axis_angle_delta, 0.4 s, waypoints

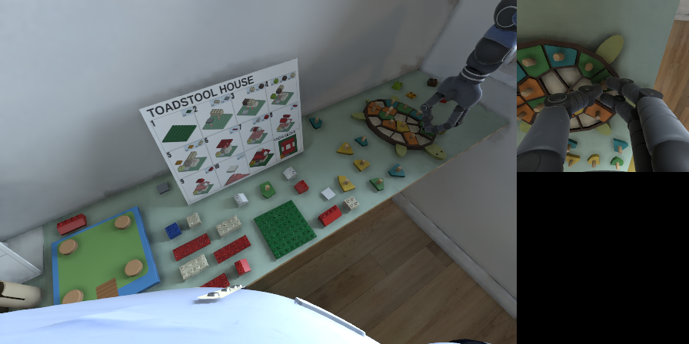R 834 -442 56, 0 0 -100, -74 -67 0, 0, tips 0 -12 176, 15 14 179, -15 5 176. Base. Camera 127 9 610, 56 13 -82, 22 -97 -1

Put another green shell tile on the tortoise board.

position: -0.1 0.0 -0.1; rotation: 0.13 -0.04 0.99 0.5; thumb: 0.0 0.5 -0.2; index: 0.0 -1.0 -0.4; middle: 0.0 0.0 0.0
base: 0.0 0.0 0.0
